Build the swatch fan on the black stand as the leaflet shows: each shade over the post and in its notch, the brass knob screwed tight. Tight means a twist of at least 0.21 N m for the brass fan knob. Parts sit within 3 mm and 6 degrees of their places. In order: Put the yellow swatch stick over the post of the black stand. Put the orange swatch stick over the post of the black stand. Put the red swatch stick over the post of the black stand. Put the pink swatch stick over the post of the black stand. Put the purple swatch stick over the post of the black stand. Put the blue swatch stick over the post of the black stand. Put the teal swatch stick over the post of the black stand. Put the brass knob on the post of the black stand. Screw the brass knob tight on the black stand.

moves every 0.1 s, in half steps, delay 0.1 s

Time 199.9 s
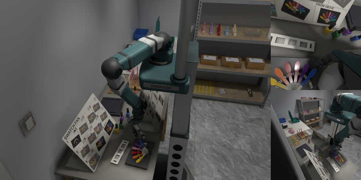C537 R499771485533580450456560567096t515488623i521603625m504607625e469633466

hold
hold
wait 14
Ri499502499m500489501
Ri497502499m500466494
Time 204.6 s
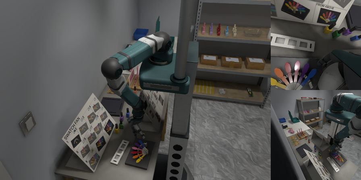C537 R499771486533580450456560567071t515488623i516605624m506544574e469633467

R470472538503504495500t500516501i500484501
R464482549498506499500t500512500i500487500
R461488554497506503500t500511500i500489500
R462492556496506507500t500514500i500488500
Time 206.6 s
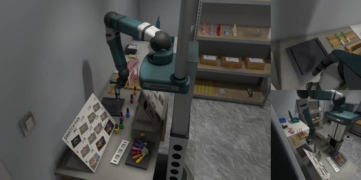C537 R459761571493590456472540587011t515528624i515564625m506544575e462616577

R482498636512518507500
R487498637512518507500
R489500636512518509500
R491502636512518509500
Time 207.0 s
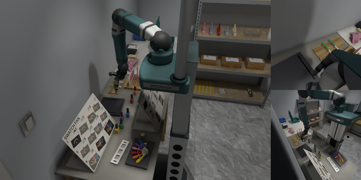C537 R454761600482592466482531593011t515528624i515564625m506544574e473616589

R494506633512518509500
R498508632512520509500
R498510632513520511500
R500512631515520513500
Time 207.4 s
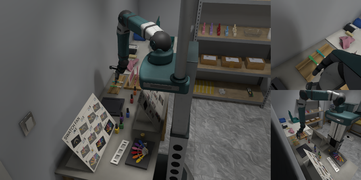C537 R452762629472593477494522597011t515528624i515564625m506544574e482621597

R502518631516522515500
R505520628514522515500
R506522616513520513500
R505522600511516512500
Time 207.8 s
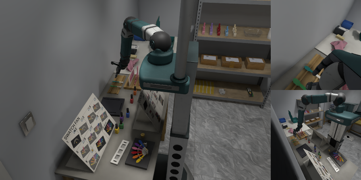C537 R452766658460591491507513599011t515528624i515565625m506544574e489633602

R503522575509512510500
R504520552508510508500
R502514526
R502506508
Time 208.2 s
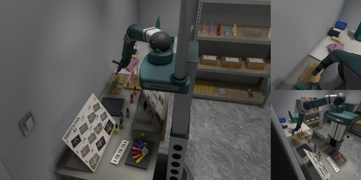C537 R452770672454589500515508599011t515528624i515565625m506544574e494646602

hold
hold
hold
R500510500e500510500
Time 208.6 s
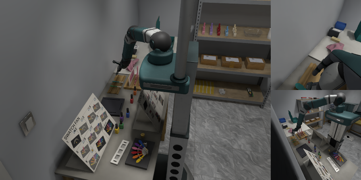C537 R452770673454589500515508599011t515528624i515565625m506544574e494648602

R500526500e500526500
R500540500e500538500
R500540500e500540500
R500532500e500532500
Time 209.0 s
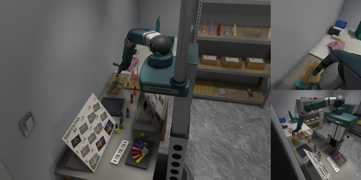C537 R452777673454589500515508599011t515528624i515565625m506544574e494653602

R500518500e500518500
hold
hold
R498520499
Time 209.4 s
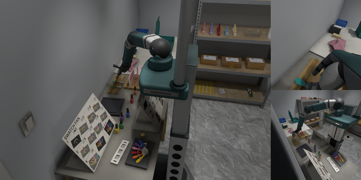C537 R452780673454589500515507599011t515528624i515565625m506544574e494657602

R498538499
R498548499
R500546498
R500538498
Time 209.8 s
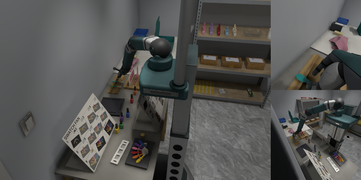C537 R451788673454589500515508599011t515528624i515565625m506544574e495665600

R500526500
R502518501
R502514501
hold
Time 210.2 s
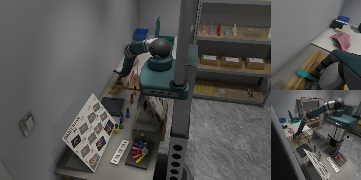C537 R451793673454589500515508599011t515528624i515565625m506544574e496674598

hold
hold
Rt500505500i500496500
hold
Rt500505500i500496500
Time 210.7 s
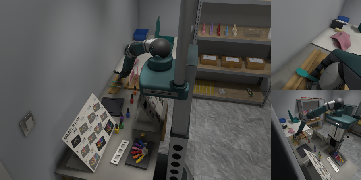C537 R451794673454589500515508599008t515530624i516563625m506544574e496675597

Rt500505500i500496500
Rt500501500i500499500
Rt500506498i501494498m500500499
Rt501512496i502488496m500500497
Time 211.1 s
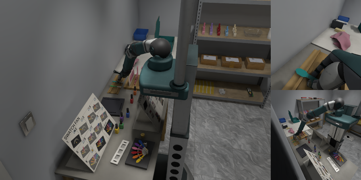C537 R451794673454589500515508599001t515535624i516559625m506544574e496675597

Rt501515495i502485495
Rm500500497
Ri502487495m500500497
Rt502514495m500500497
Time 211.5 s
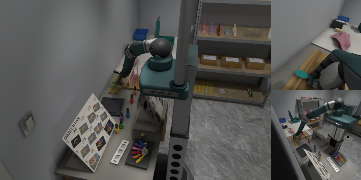C537 R451794673454589500515508599000t515537624i516556625m506544570e496675597

Rm500500497
Rm500500497
hold
R500494500m500500497
R500488500
R500482500
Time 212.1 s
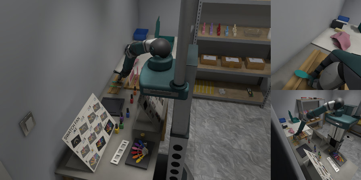C537 R451793673454589500515508599000t515537624i516556625m506544566e496674597

R500478498m500501498
R500474498
R501474498
R500484500
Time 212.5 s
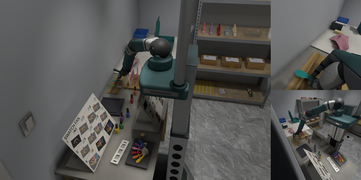C537 R451789673454589500515507599000t515537624i516556625m507545563e495668600

hold
hold
hold
R500498498
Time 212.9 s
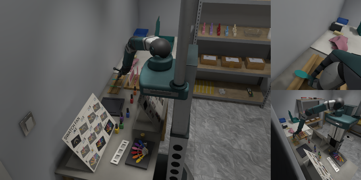C537 R451787673454589500515508599000t515537624i516556625m507545563e495665600

R502490500e500488500
R500474500e500474500
R500460500e500462500
R500458500e500458500
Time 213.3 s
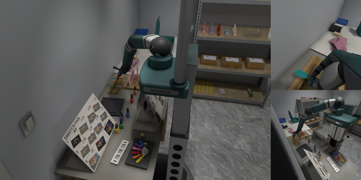C537 R451783673454589500515508599000t515537624i516556625m507545563e495662600

R500466500e500468500
R500482500e500482498
hold
hold
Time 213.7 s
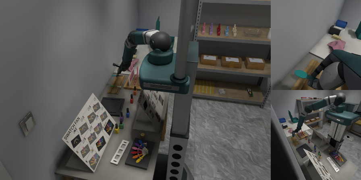C537 R452777673454589500515508599000t515537624i516556625m507545563e495656600

hold
hold
R497480480497492495500
R495462454494484485500
R494462419488470476500
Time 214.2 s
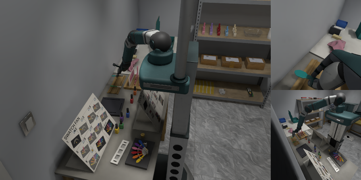C537 R451776671455589499513508599000t515537624i516556625m507545563e494653601

R490472387484456467500t503513495
R488476371481448463500
R488480369482448465500
R492484368485450471500
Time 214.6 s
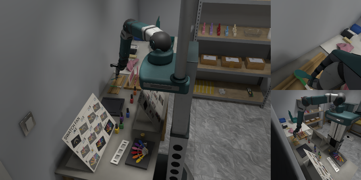C537 R451769649478596480488517598000t516537624i516556625m507545563e487634601

R495488366488452476500
R499490363492454481500
R499492365494458485500
R501492364497460488500
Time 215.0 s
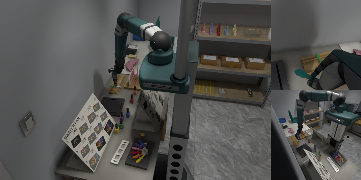C537 R452766621504595470459529587000t516537623i516556625m507545563e479623595

R503490362498460490500
R505486361499462494500
R507484361499464496500
R508484358500464498500
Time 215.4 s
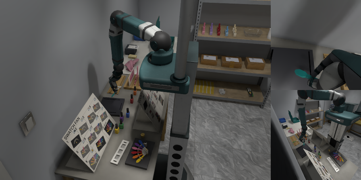C537 R454764593519594473438533571000t516537623i516556625m507545563e469617585

R509486360500466500500
R511492362501468504500
R517496362501468506500
R524502363499470506500
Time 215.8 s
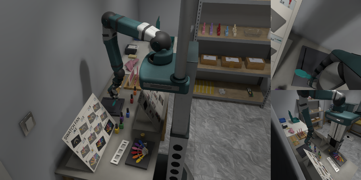C537 R456761565525595480422532554000t516537623i516556625m507545563e457615569

R526508367498474509500
R530514372496476509500
R529516378494478512500
R531518386493478512500
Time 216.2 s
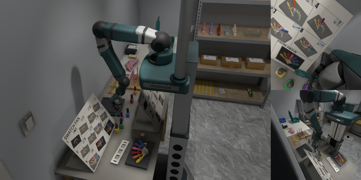C537 R462762538523596484411527536000t516537623i516556625m507545563e447622547

R532518392490478511500
R536518397488480509500
R537518403488480509500
R538520407486478509500
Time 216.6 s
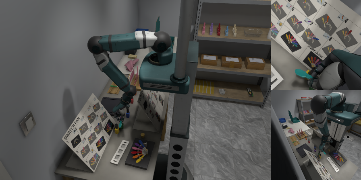C537 R469766516519597482404522519000t516537623i516556625m507545563e444632520

R539520411485478508500t500513496
R542516414485478508500
R546514417485476506500
R551514420483476506500
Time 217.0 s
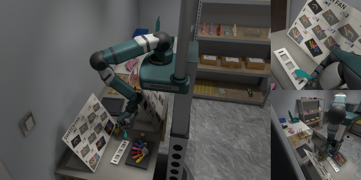C537 R477770497516596476401517501000t516537624i516556625m507545563e451642495

R554514424483474506500
R559512427482474504500
R562510430482472502500
R567508435482472502500
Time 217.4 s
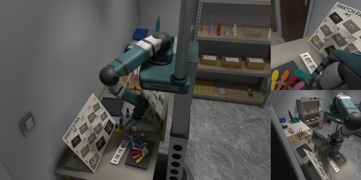C537 R488773481518593468403512481000t515537624i516556625m507545563e466650473

R572504440480472501500
R578500447479472499500
R579498453479472499500
R572500458481474496500
